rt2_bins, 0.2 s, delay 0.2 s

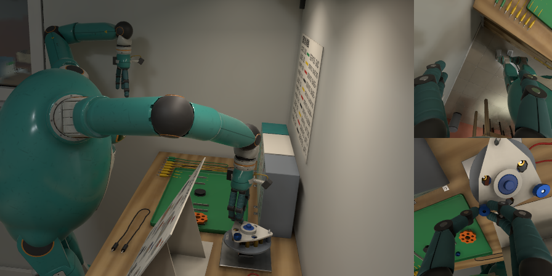R 451 -379 100, 0 0 -100, -69 -72 0, 12, tips 0 -15 145, 12 15 146, -12 13 146. L 253 376 299, 0 0 -100, 0 -100 0, 126, tips 0 75 145, 12 -74 147, -12 -74 147. Base. Camera -59 -1386 691, 35 88 -31, 94 -34 7

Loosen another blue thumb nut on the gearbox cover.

0 127 128 128 128 128 211 255 128 128 128 128 128 128 128 128 128 128 128 128 128 128 128 0 128 128 128 128 128 128 128 128 128 128 128 128
